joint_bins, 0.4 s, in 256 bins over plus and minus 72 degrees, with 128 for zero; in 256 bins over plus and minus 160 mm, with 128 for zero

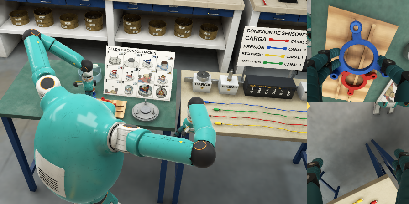R joints 65 111 -54 130 108 -81 -52, 297 -383 162, 0 0 -100, 0 100 0, 126, tips 0 -75 146, 12 74 147, -12 74 147. L joints 112 88 -120 135 -90 59 106, 308 285 60, -1 -1 -100, 73 68 -2, 65, tips 0 43 145, 12 -39 147, -12 -38 146. Torso joints 483. Base. Camera -615 -771 1260, 62 42 -66, 58 -81 4

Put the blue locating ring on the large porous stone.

128 128 128 128 128 128 128 255 128 128 128 128 128 128 128 128 128 134 123 135 125 139 134 129 101 128 128 128 128 128 128 128 128 128 128 128 128 128
